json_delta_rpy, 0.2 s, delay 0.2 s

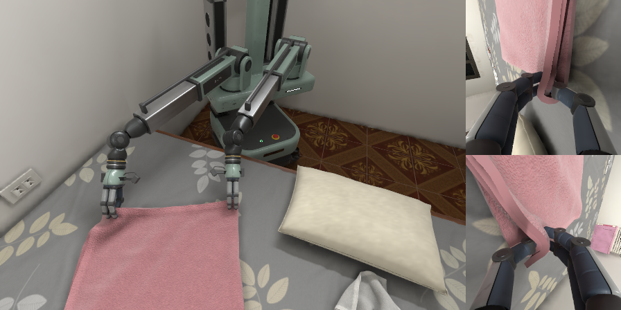R 556 -820 76, 69 -33 -64, 58 -27 77, 0, tips 0 -10 146, 12 6 147, -12 6 148. L 660 -431 42, 74 -31 -60, -55 23 -80, 0, tips 0 11 146, 12 -6 147, -12 -7 147. Camera 1068 -612 775, -63 28 -73, 39 92 1

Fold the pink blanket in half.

{"right": {"position": {"x": -2.4, "y": -0.6, "z": -12.8}, "rotation": {"roll": -0.6, "pitch": -1.3, "yaw": 1.4}}, "left": {"position": {"x": 0.4, "y": -0.1, "z": -2.2}}}
